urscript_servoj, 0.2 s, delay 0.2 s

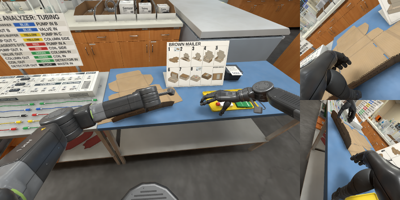R joints 66 67 -81 72 140 -57 -86, 490 -370 872, 10 23 -97, 40 88 25, 96, tips 28 -6 125, 22 108 123, 4 109 125, -13 108 121, -28 104 102. L joints 65 12 -77 95 19 -100 87, 517 5 897, 11 5 -99, -95 -28 -12, 73, tips 15 -3 125, 21 -91 126, 4 -91 125, -12 -91 122, -28 -92 108. Torso joints 308. Base. Head -3 46. Camera 87 -7 1398, 67 -3 -74, -5 -100 0
servoj([1.1577, 1.1691, -1.4222, 1.2586, 2.4391, -0.9882, -1.4987]) # right
rq_move(0) # right
set_thumb([0.028, -0.006, 0.125]) # right
set_index([0.022, 0.108, 0.123]) # right
set_middle([0.004, 0.109, 0.125]) # right
set_ring([-0.013, 0.108, 0.121]) # right
set_little([-0.028, 0.104, 0.102]) # right
servoj([1.1300, 0.2076, -1.3457, 1.6523, 0.3403, -1.7403, 1.5107]) # left
rq_move(62) # left
set_thumb([0.015, -0.003, 0.125]) # left
set_index([0.021, -0.091, 0.126]) # left
set_middle([0.004, -0.091, 0.125]) # left
set_ring([-0.012, -0.091, 0.122]) # left
set_little([-0.028, -0.092, 0.108]) # left
set_torso([0.308])
set_base([0.000, 0.000, 0.0000])
set_head([-0.0496, 0.8010])

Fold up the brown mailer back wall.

rq_move(176) # right
set_thumb([0.056, 0.103, 0.075]) # right
set_index([0.026, 0.141, 0.100]) # right
set_middle([0.004, 0.152, 0.104]) # right
set_ring([-0.017, 0.140, 0.103]) # right
set_little([-0.039, 0.121, 0.088]) # right
rq_move(61) # left
set_little([-0.028, -0.093, 0.108]) # left
set_base([0.000, 0.000, 0.0005])
set_head([-0.0521, 0.7996])
